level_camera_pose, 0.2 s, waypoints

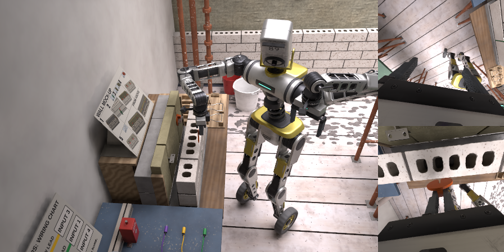R -27 1143 1239, -1 100 0, -1 0 100, 13. L 392 911 984, 0 100 0, -66 0 76, 110. Base. Camera 1470, -5 66 75, 100 8 0
R493786560499600500499500600013 L598728496500600500434500576110 B500500500

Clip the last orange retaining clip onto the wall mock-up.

R493786559499600500499500600000
